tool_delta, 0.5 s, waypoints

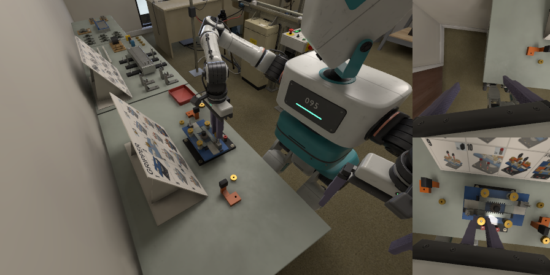R 16 554 538, 0 100 0, -48 0 88, 23. L 303 445 153, 0 100 0, -70 0 71, 128. Base. Camera 651, -4 73 68, 100 5 0

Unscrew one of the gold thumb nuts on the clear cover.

R500500500500500376477 L500500500 B500500500
